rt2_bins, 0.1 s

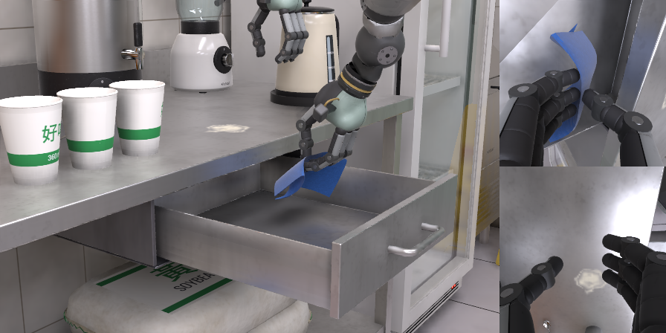R 543 -370 959, 8 -8 -99, -70 70 -12, 44, tips 0 -32 145, 23 30 146, 0 30 147, -23 30 146. L 526 -97 803, 37 -37 -85, 60 -60 53, 1, tips 0 8 144, 23 -12 147, 0 -11 148, -23 -13 147. Camera 801 1039 1090, -14 -96 -25, -99 15 0

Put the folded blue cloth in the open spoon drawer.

0 128 128 128 128 128 128 166 128 128 128 128 128 128 128 128 128 128 128 128 129 128 127 138 136 128 254 128 128 128 128 128 128 128 128 128 128 128 128
